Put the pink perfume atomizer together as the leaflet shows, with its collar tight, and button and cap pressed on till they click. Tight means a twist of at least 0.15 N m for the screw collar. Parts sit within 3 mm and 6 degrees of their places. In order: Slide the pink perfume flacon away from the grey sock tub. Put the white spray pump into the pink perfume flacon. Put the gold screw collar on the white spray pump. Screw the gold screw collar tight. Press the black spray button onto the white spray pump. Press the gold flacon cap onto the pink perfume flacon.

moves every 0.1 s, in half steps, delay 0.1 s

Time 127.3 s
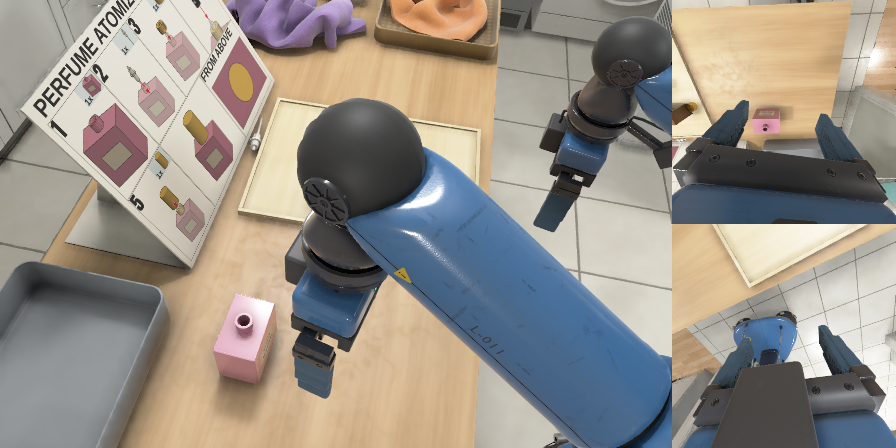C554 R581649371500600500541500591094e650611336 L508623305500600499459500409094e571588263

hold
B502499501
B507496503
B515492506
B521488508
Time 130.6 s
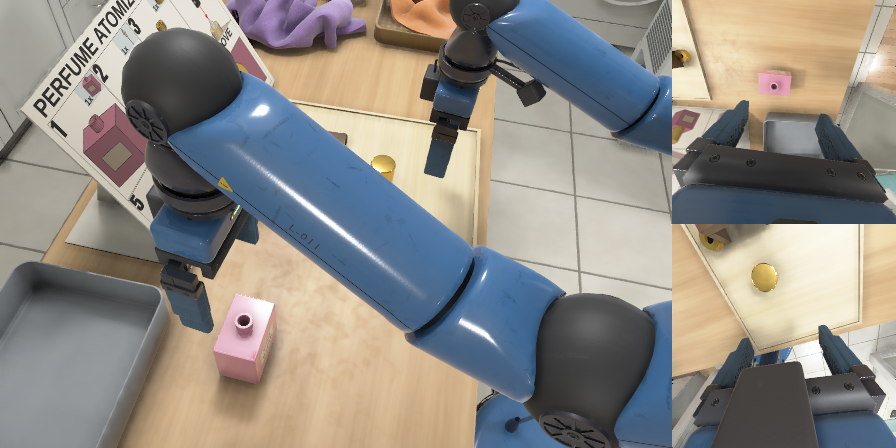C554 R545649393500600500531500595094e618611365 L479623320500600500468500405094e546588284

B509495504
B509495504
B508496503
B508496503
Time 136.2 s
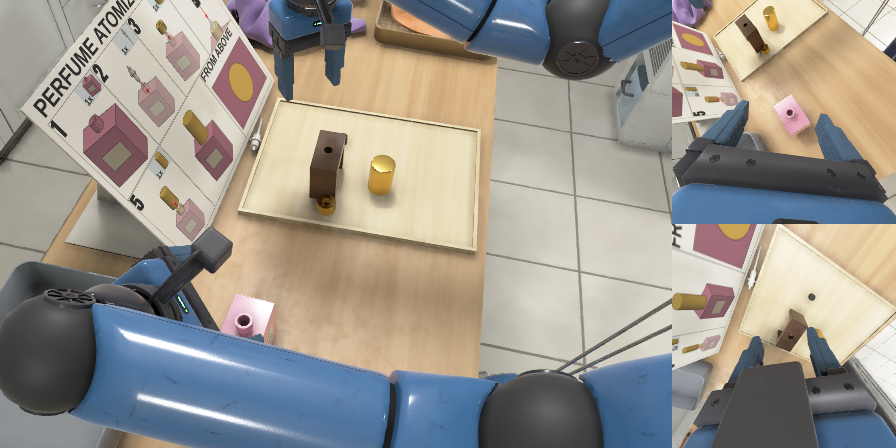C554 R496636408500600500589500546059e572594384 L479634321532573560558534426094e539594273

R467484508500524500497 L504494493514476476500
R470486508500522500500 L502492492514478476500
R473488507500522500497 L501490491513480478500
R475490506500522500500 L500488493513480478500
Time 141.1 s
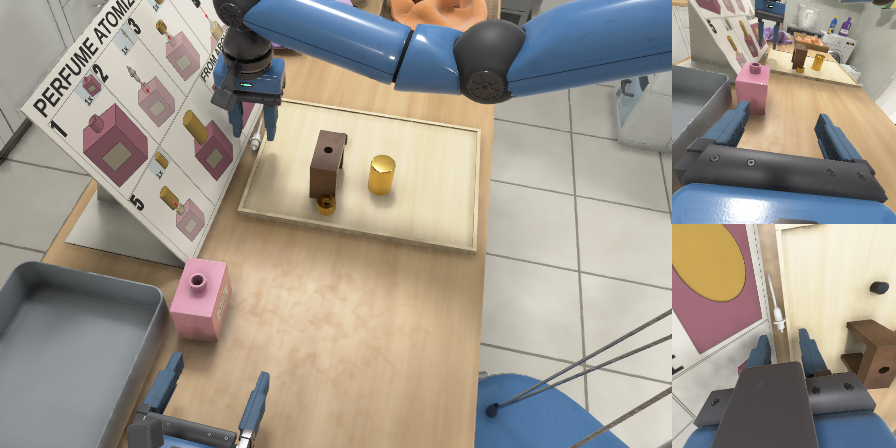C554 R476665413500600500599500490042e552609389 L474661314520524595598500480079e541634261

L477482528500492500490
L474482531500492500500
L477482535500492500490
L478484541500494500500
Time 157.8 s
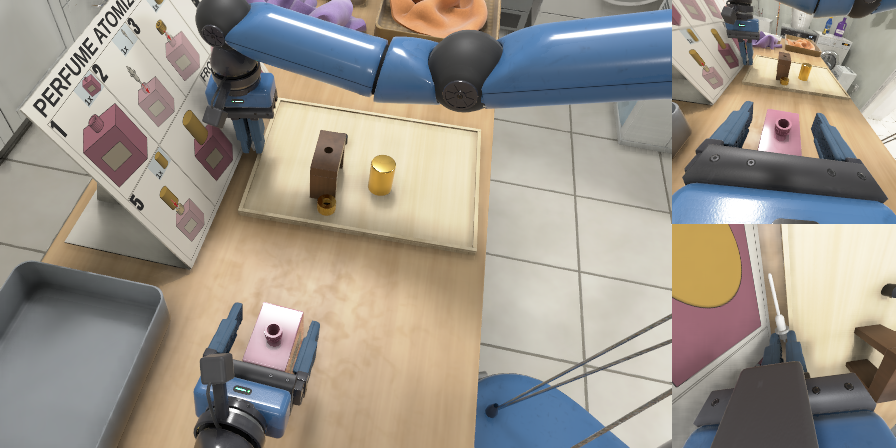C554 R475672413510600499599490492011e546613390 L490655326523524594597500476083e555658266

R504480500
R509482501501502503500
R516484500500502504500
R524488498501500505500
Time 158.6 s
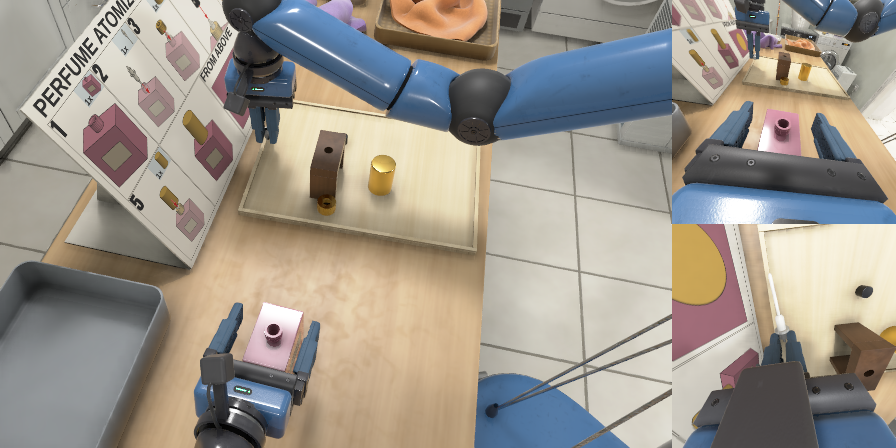C554 R481667413503600500600497492011e554627389 L491655326523524594597500476083e555658266

R513500498501500503500
hold
R503500499
hold
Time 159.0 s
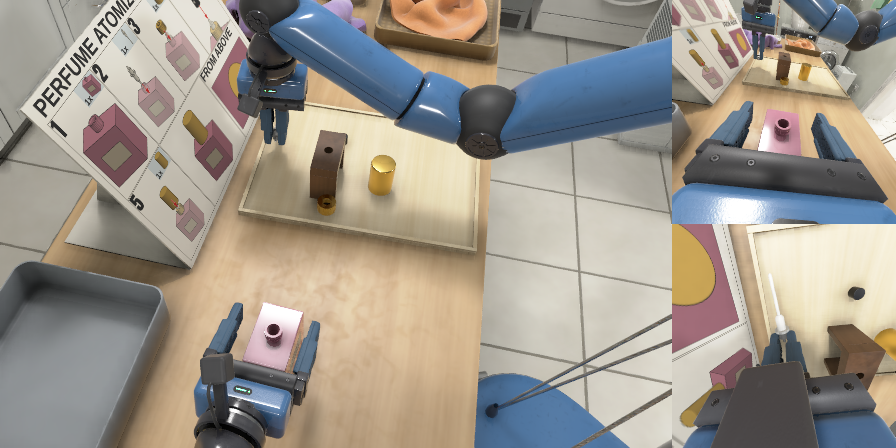C554 R484667412500600500600500492011e557632388 L490655326523524594597500476083e555658266

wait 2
R500498500
R500492500e499492502 L500500500e502494501
R500486500e502486501 Le503486499
R500482500e502482501 Le504482500
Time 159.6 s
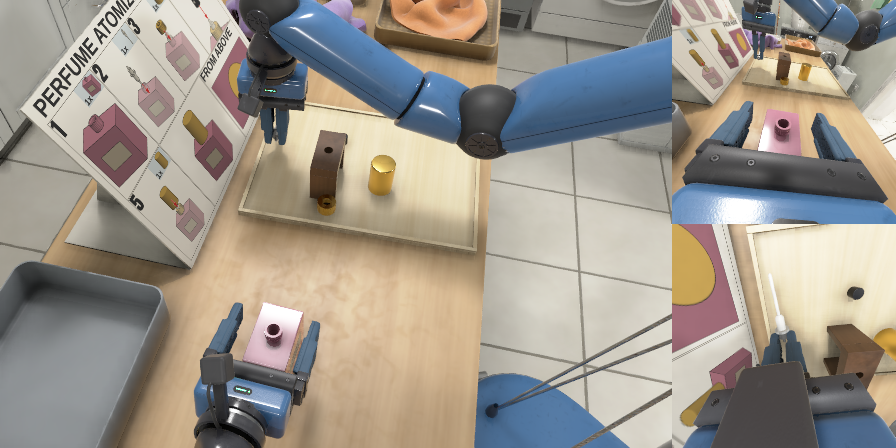C554 R484665412500600500600500492011e557630388 L490655326523524594597500476083e556657266

R502478501e502478501 Le504480500
R502474501e502474501 L500502500e504476500
R500470500e500470500 Le504472500
R501466498e500466500 Le504468500
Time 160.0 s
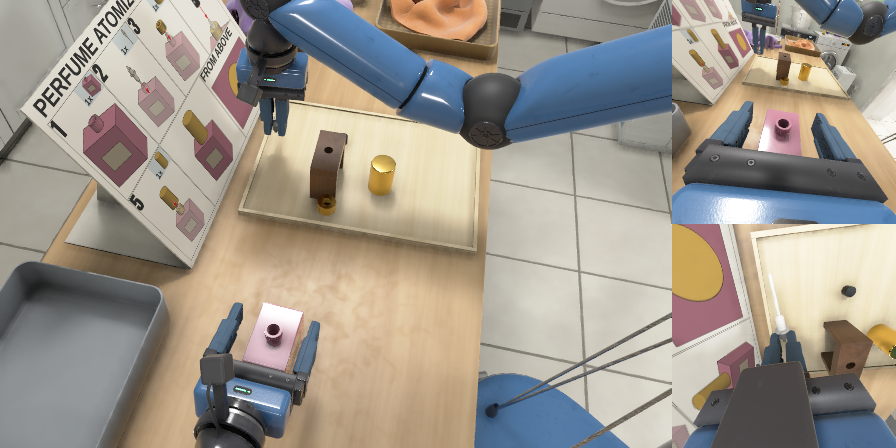C554 R484660412500600500600500492011e557625388 L490656326523524594597500476083e556652266

R501462498e500462500 Le504464500
R500460500e500460500 Le504462500
R500460500e499460502 Le503462499
R500458500e499460502 Le503462499
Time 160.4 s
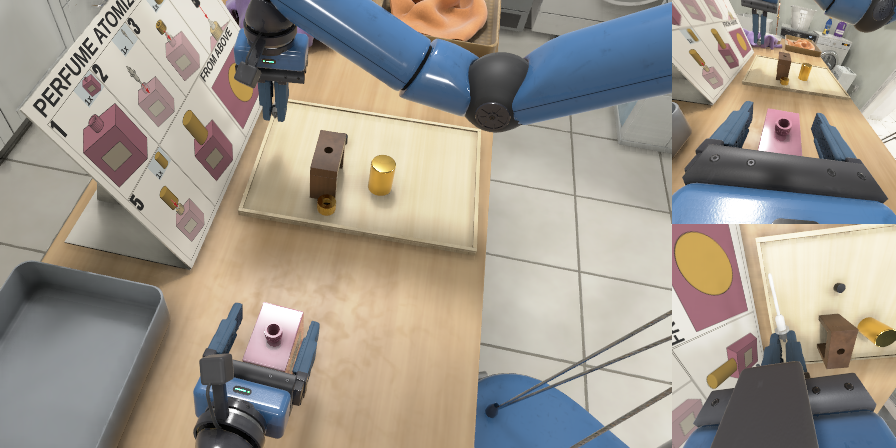C554 R484652412500600500600500492011e557616388 L490656326523524594597500476083e557643265

R500456500e500460500 Le500460500
R500456500e500460500 Le500460500
R502458501e500460500 Le498460499
R503460499e500460500 Le497460501
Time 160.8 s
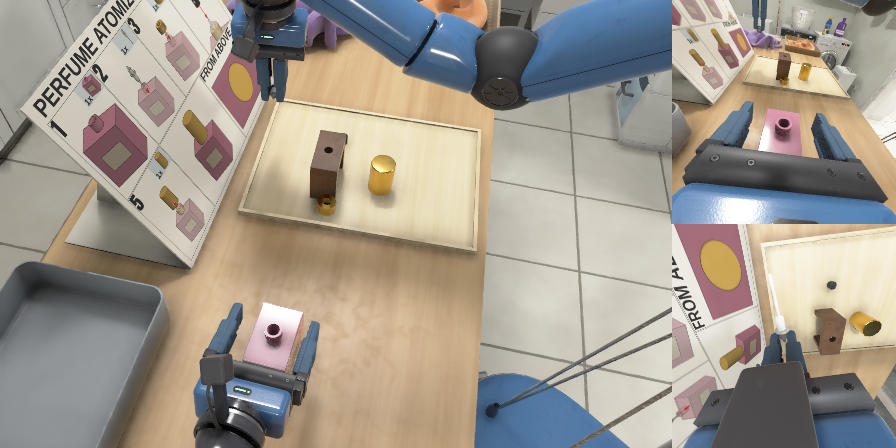C554 R484642412500600500600500492011e557607388 L490656326523524594597500476083e557634266

R501460498e500460500 Le496458500
R500464500e500460500 Le495458501
R500468500e502462501 Le493458500
R500470500e502466501 Le493460500
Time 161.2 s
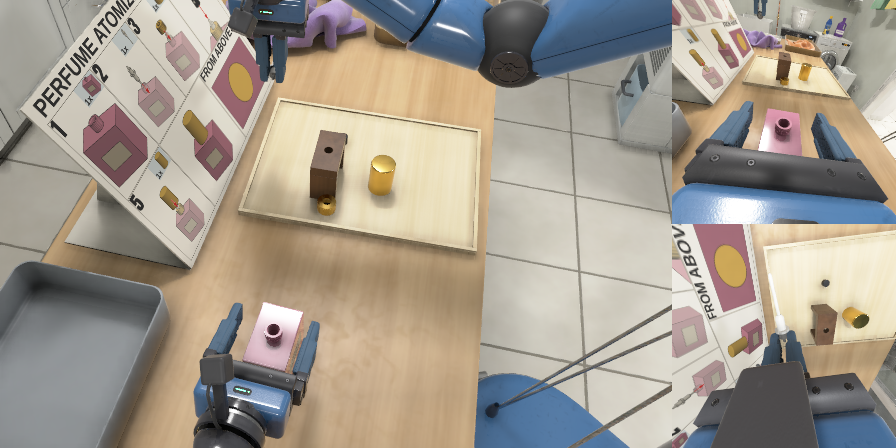C554 R484634412500600500600500492011e557598388 L490656326523524594597500476083e555625266

R500474500e502472501 L503498499e495468501
R502478501e502480501 Le496476500
R502482501e500484500 L500498500
R500486500e500488500
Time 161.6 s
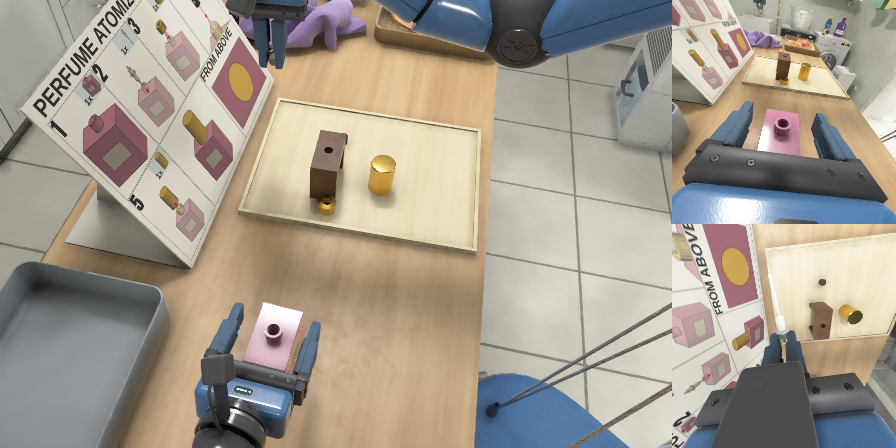C554 R484629412500600500600500492011e557594388 L491656326523524594597500476083e554620266

hold
hold
hold
hold
R499498490495498504500 L501500498
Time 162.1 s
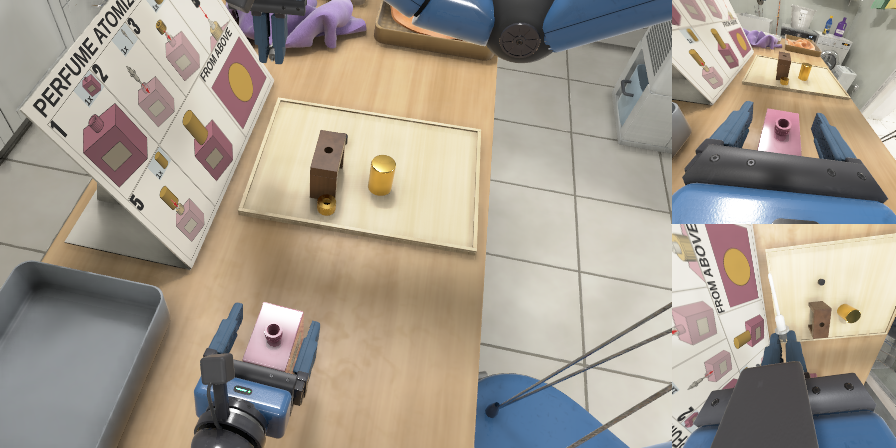C554 R484628412500600500600500492011e557592388 L490656326523524594597500476083e554618266

R496500479493496508500 L499504497
R495502476493496508500 L499504497
R495502474493496508500 L499506497
R497502473492496509500 L500508496
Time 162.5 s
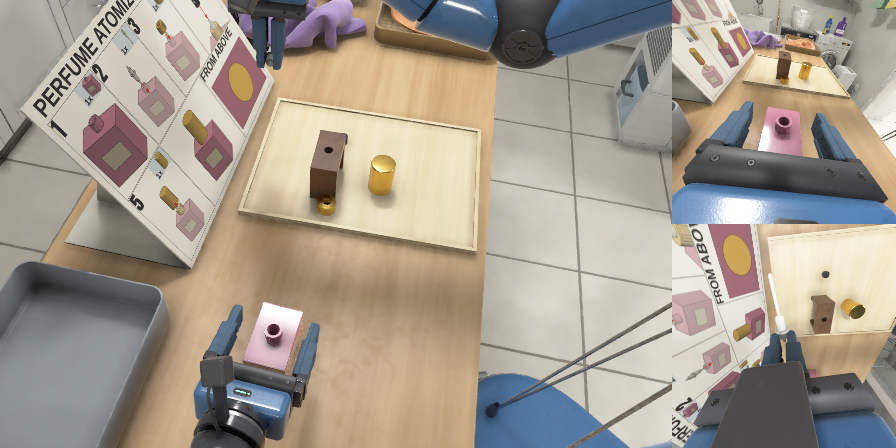C554 R483628409496600496600504494011e558594388 L490656326523524594597500476083e553618266

R496502472491496511500 L500510496
R495502469491496511500 L500512496
R495502465489496510500 L499514495
R493500461488496512500 L499514495500502500500
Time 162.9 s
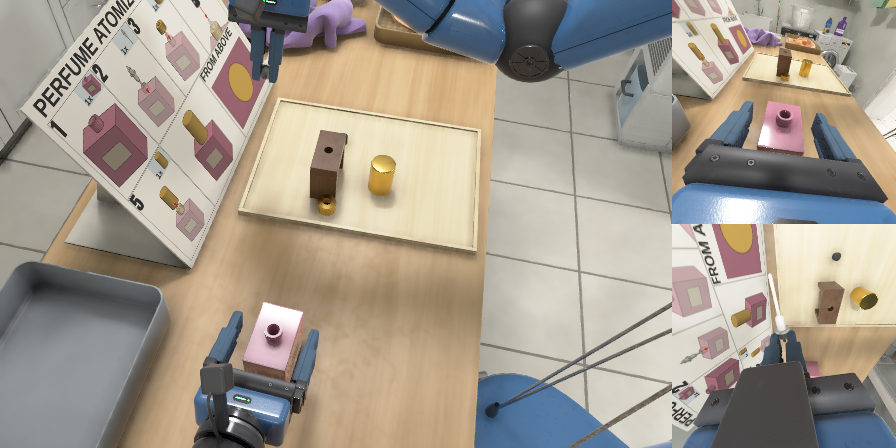C554 R482628402488599490599511496011e561598386 L490659325523524594597500476083e552617265

R493502461486496512500 L499514495
R490502457485496514500 L498514492
R491502453485496514500 L498514492
R497502447482496515500 L500514493
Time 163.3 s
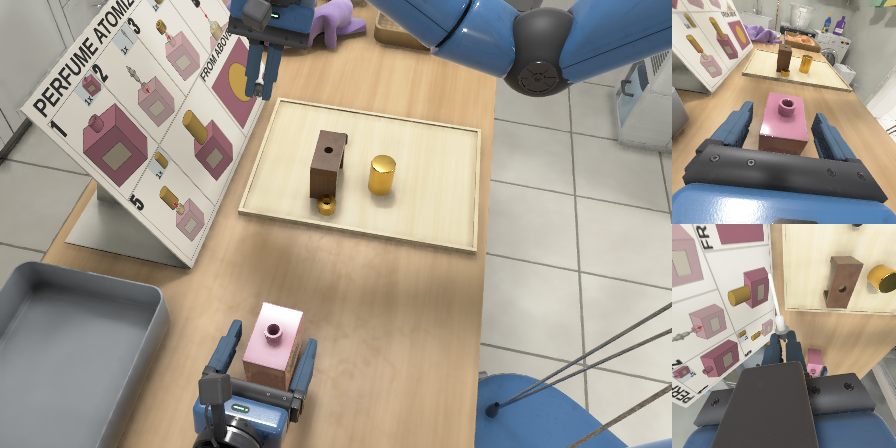C554 R480629393479596480598521498011e564602384 L490662324524524594597500476083e549616265

R498502445481498517500 L499512495
R497504442479498516500 L499510495
R498506441476498516500 L499508495
R500502442475500515500 L500508496
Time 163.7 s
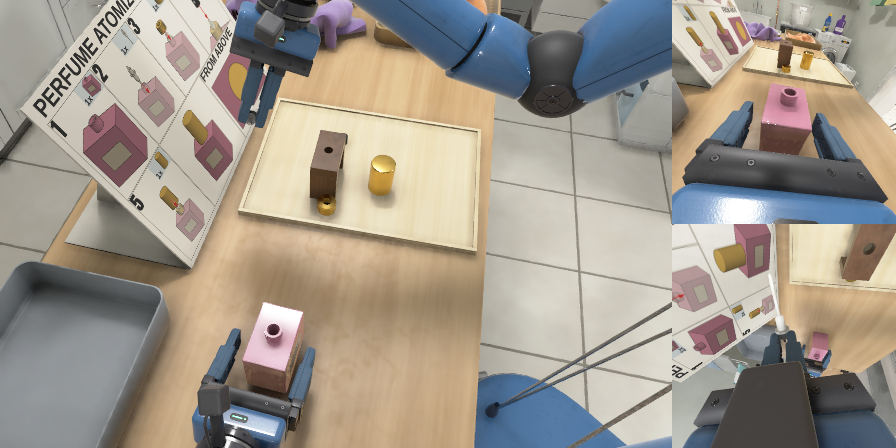C554 R479630381469589466595532496011e569607381 L489665322524524594597500476083e547614265

R501498440475500515500 L501506498500500500494
R503496439472502516500
R505498436470504515500 L500500500
R507500437470504515500 L500500500500500500494
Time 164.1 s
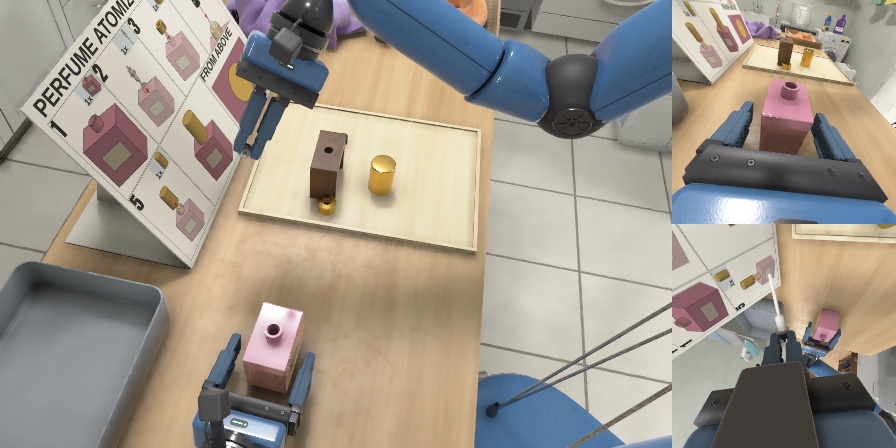C554 R479630366457574448590542487011e579614378 L489666322524524594597500476077e545613264

R506500439471504513500
R508500440470506512500 L500500500500500500494
R511500442468508511500
R511500446467508508500 L501498498500500500494
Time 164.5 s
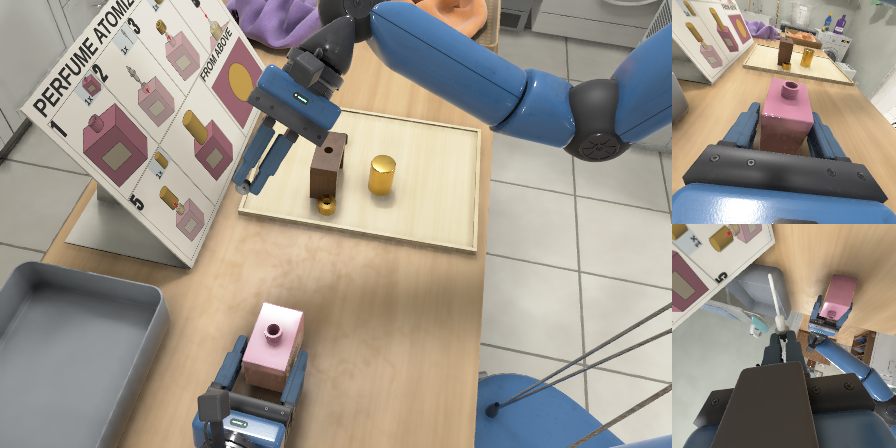C554 R481630352448556435584546473011e588619374 L489667322524524594597500476065e545613264

R512502449468508507500 L503498499
R512502452469510505500 L502500501500500500494
R512500456469510505500
R512500460470510503500 L500500500500500500494
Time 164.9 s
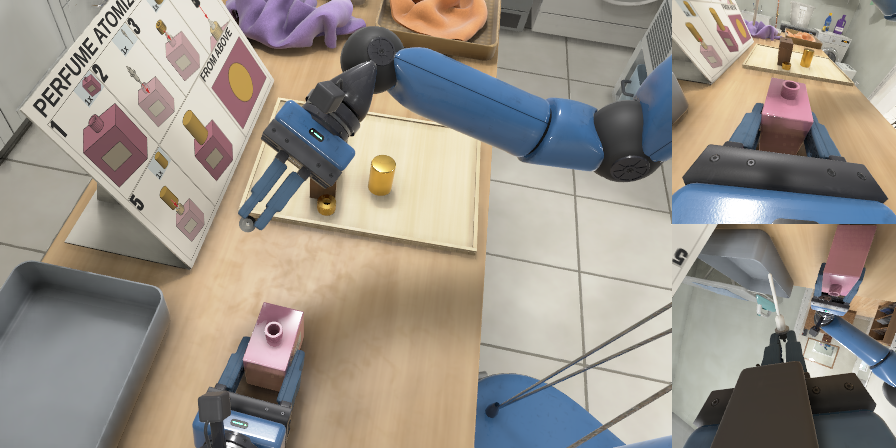C554 R483630342442539428580543458011e595622371 L489667322524524594597500476056e545613264

R511500465471510502500
R512500468474510501500
R512500472475510499500
R510498476477510500500
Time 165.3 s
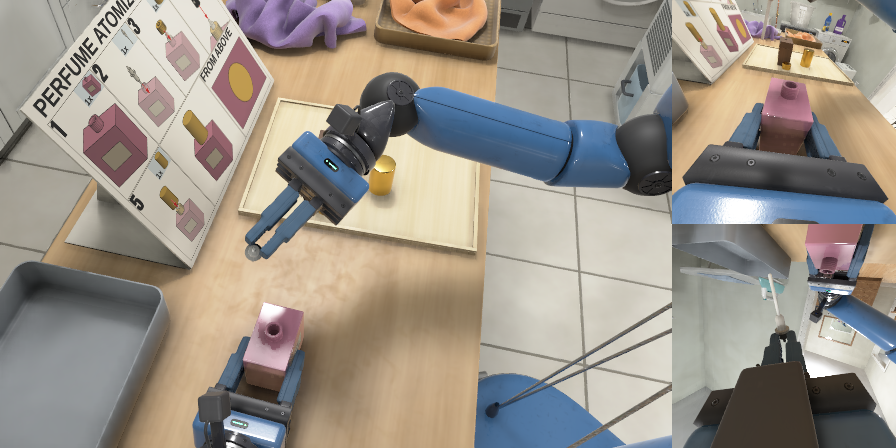C554 R486631334436522427576533444011e602625369 L489667322524524594597500476057e545613264

R509500480478510498500
R509502480480508498500
R507502483480508498500
R508502486483508497500
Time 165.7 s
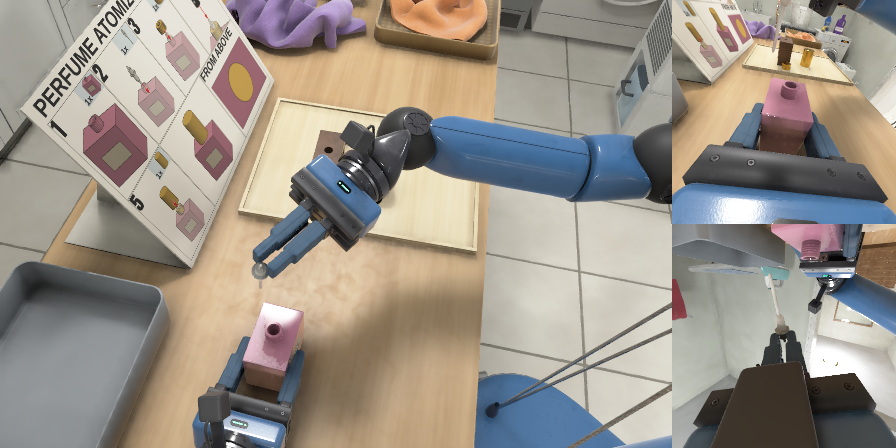C554 R488631329430509429571520432011e609626367 L489667322524524594597500476057e545613264

R508500486485506498500
R507500488485506498500
R506502490486506496500
R506500494488506497500
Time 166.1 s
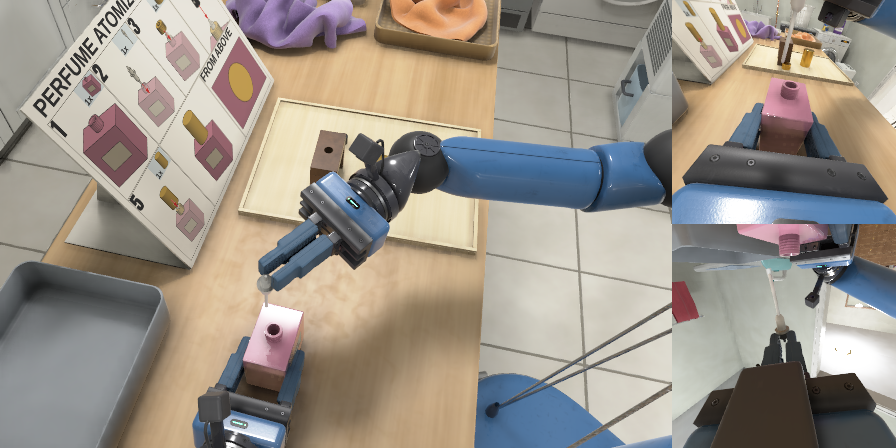C554 R489631326427503432568511428011e612627366 L489667322524524594597500476057e545613264

R506500494488506497500
R505500491489506496500
R504500493490506497500
hold
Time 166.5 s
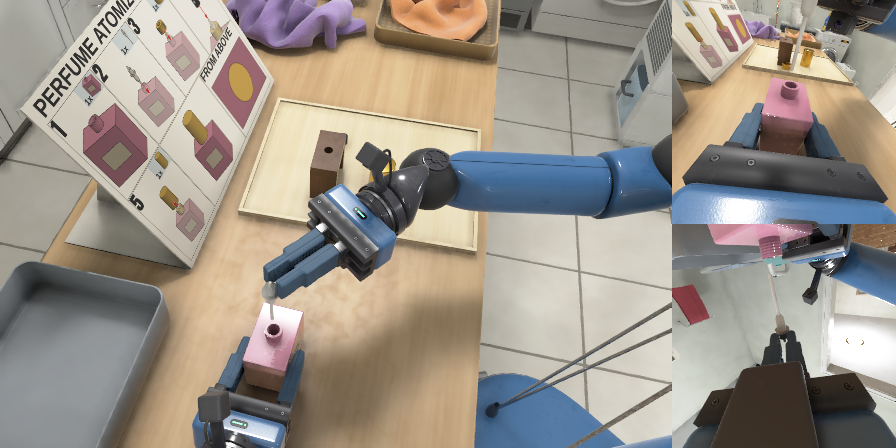C554 R491631324424499435565503424011e615627366 L489667322524524594597500476057e545613264

R503500499498500499500
hold
hold
R498502499
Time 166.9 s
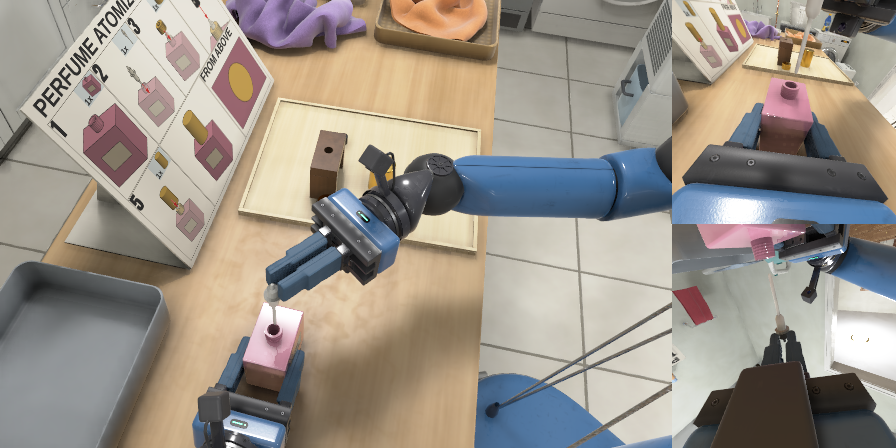C554 R491631324423498436564500423011e616627366 L489667322524524594597500476057e545613264

R497506498
R497508498
R499510497
R499512497
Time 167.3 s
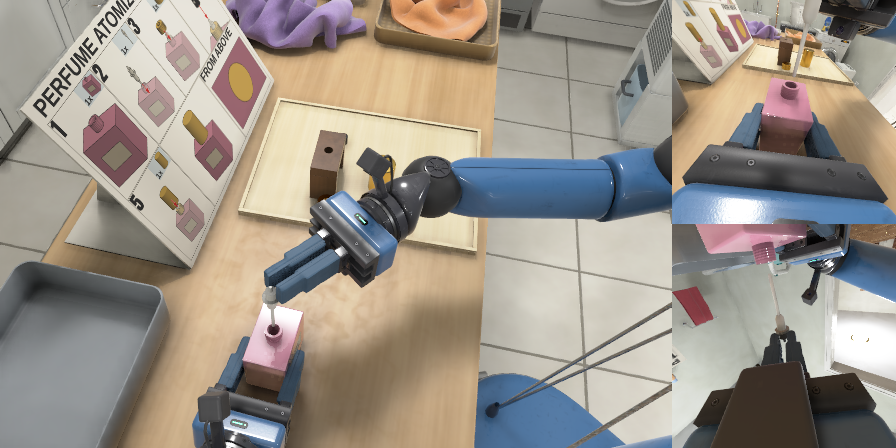C554 R490633324423498436564500423011e615627365 L489667322524524594597500476057e545613264

R498514499
R498518499
R500522500
R502524501
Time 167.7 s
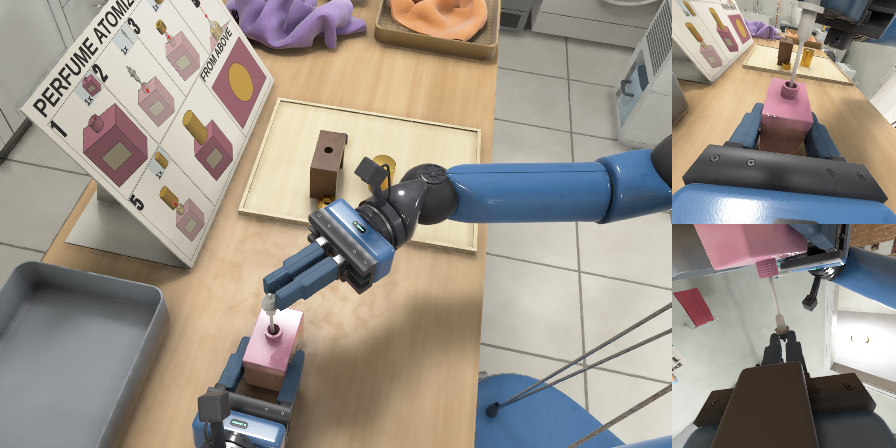C554 R490636323423498436564500423011e614627365 L489667322524524594597500476057e545613264

R501524503
R502522501
R501522498
R501518498
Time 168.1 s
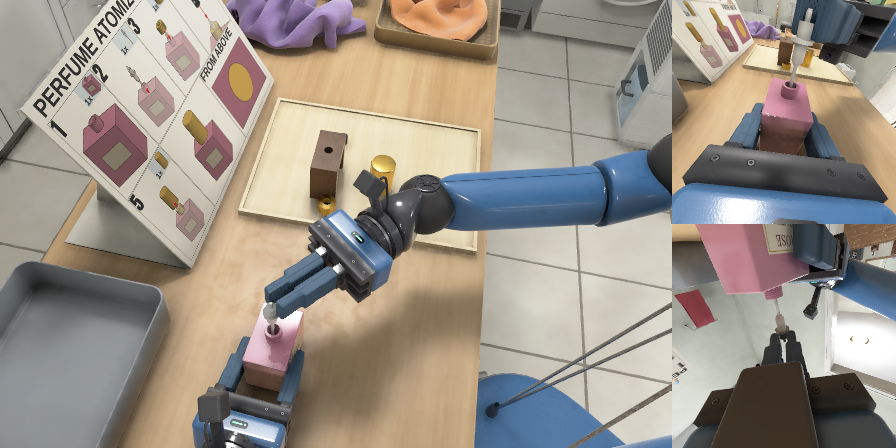C554 R490641324423498436564500423011e614627365 L489667322524524594597500476057e545613264

R500514500
R500510500
R500506500
hold
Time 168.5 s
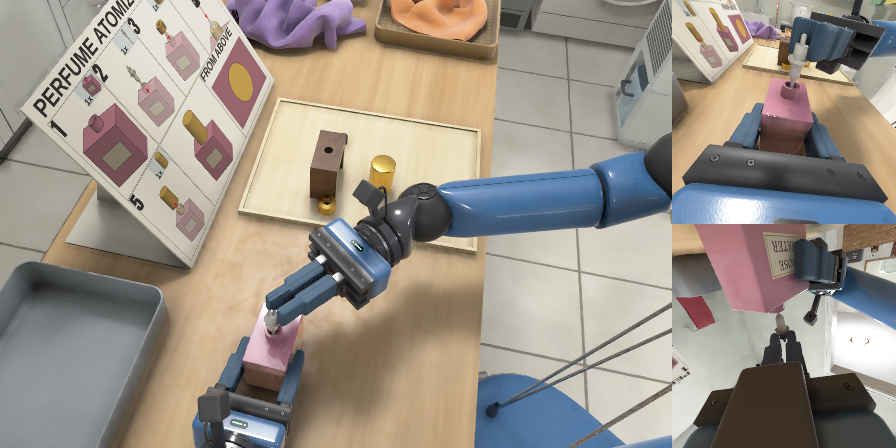C554 R490645324423498436564500423011e613627365 L489667322524524594597500476057e545613264

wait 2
R500500500
R500502500
R502506501
R502508501
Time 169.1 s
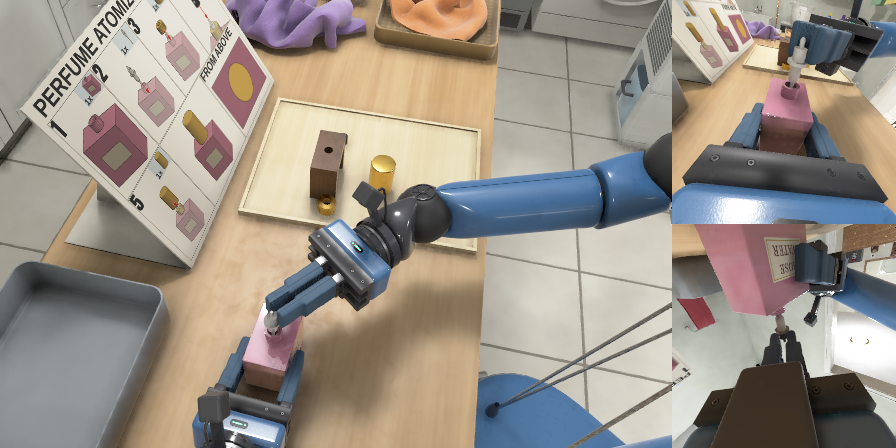C554 R490645323423498436564500423011e613627365 L489667322524524594597500476057e545613264

R500506500
R500504500
R500506500
R500510500
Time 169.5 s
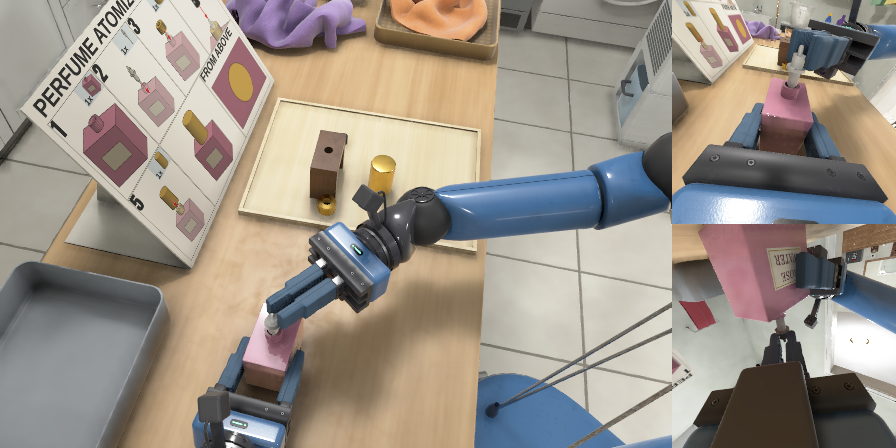C554 R490647324423498436564500423011e612627365 L489667322524524594597500476057e545613264

R499510502
R500510500
R500506500
R500506500
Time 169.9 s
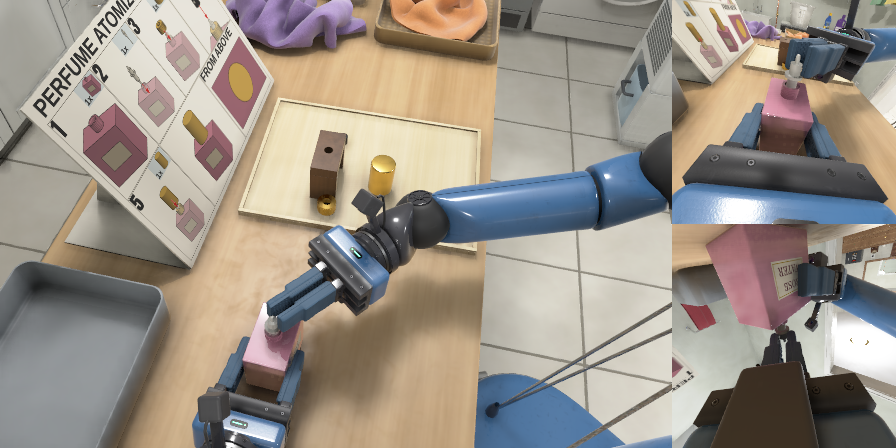C554 R490649324423498436564500423011e612627365 L489667322524524594597500476057e545613264

R500506500
R500506500
R500506500
R500506500
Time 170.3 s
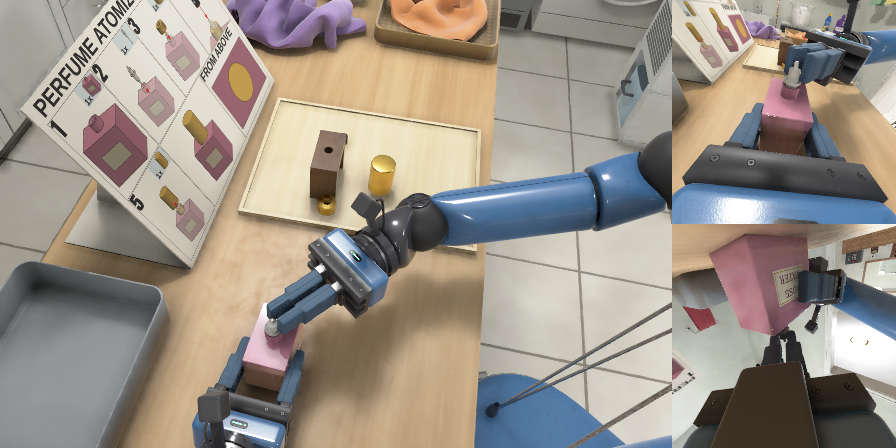C554 R490650324423498436564500423011e611627365 L489667322524524594597500476057e545613264

R502504501
R502502501
hold
R500502500
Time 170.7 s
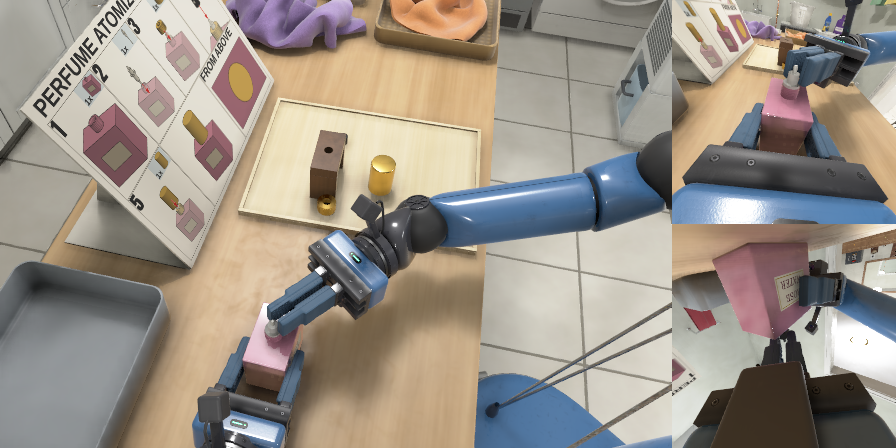C554 R490651324423497436564500423011e611627365 L489667322524524594597500476057e545613264

hold
hold
R500502500500500500516
hold
hold
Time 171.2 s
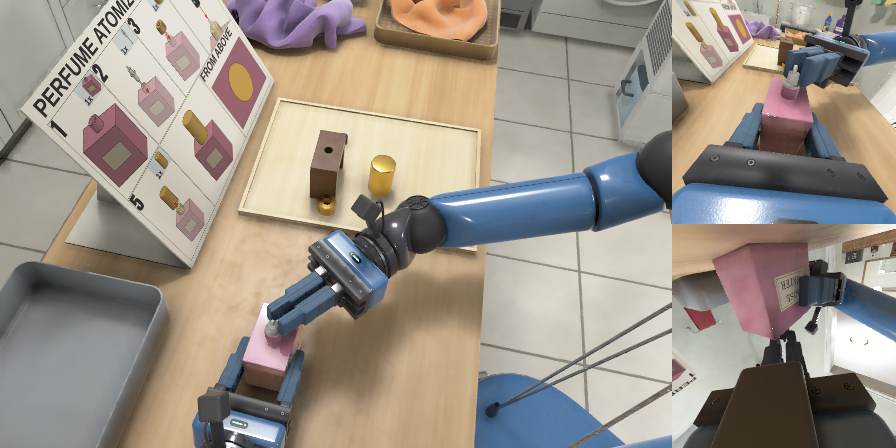C554 R490651324423497436564500423011e611627365 L489667322524524594597500476057e545613264

hold
hold
hold
hold
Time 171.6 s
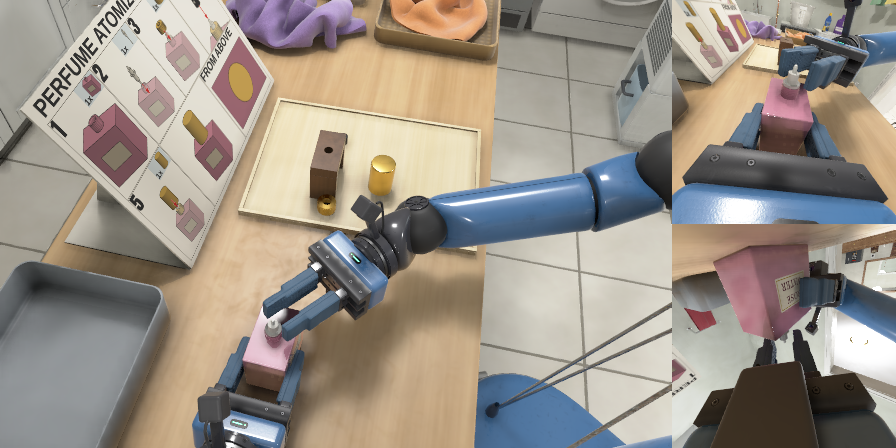C554 R490652324423497436564500423027e611627365 L489667322524524594597500476057e545613264

hold
R502496504503496502503
R504494509507494504500
R503492511510492503500
R503492511510490503500
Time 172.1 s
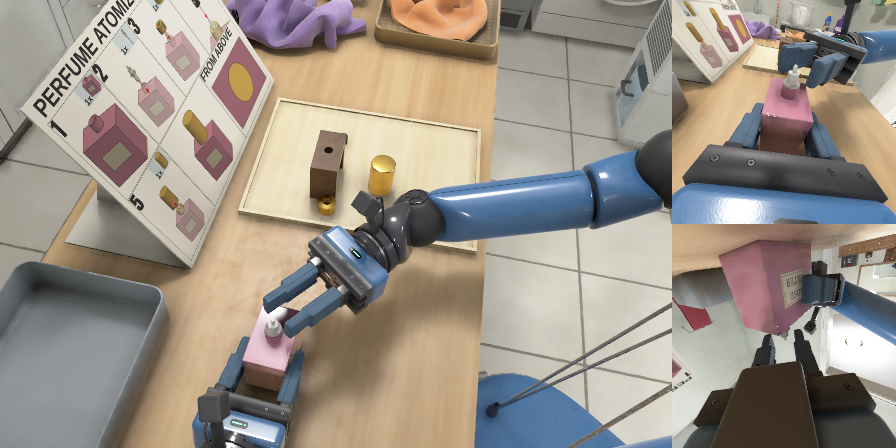C554 R491651325425498434566504425030e611627366 L489667322524524594597500476057e545613264

R505492512510490503500
R505492515510490503503
R505492515512488503500
R504492516514488504500
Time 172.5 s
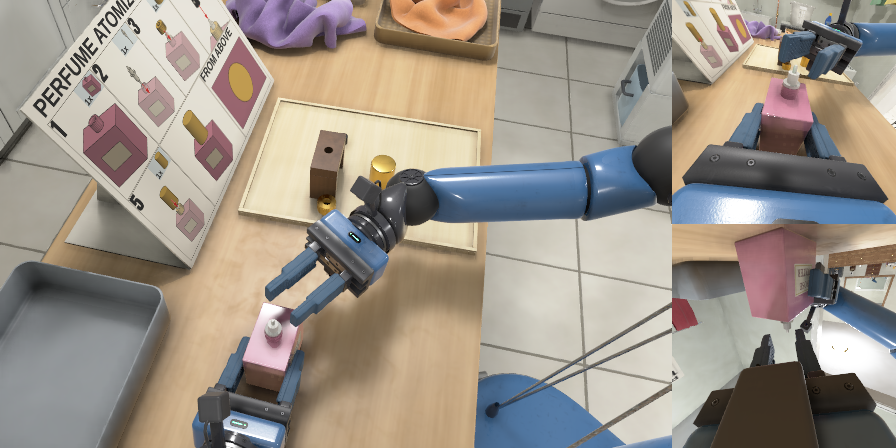C554 R492649328431502428572511431033e610626367 L489667322524524594597500476057e545613264

R504490516514488504500
R506490517517486503504
R507492520518484501500
R507492523520484502500
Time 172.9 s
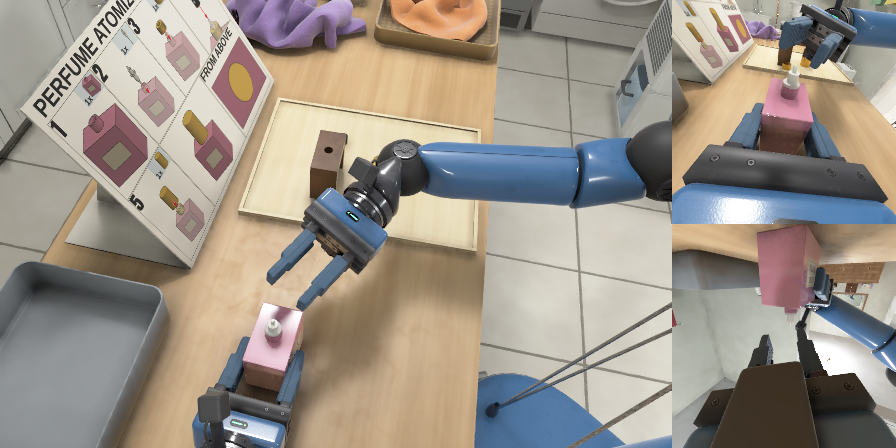C554 R493647332438510422578521441037e607626368 L489667322524524594597500476057e545613264

R508492526522484502500
R509494528524484498505
R509494531525484496500
R508496533527484497503
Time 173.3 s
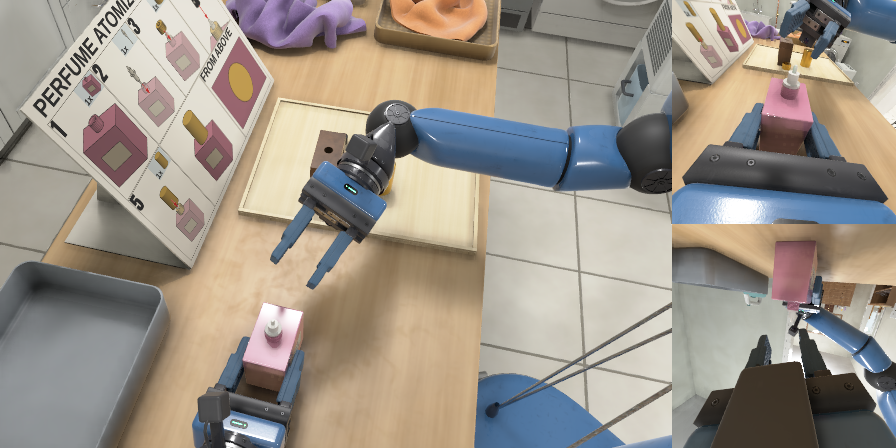C554 R495646338448524418584530455042e604625370 L489667322524524594597500476057e545613264

R508500533528484496500
R507504535530486492500
R508508537533488492500
R508510537534488490500
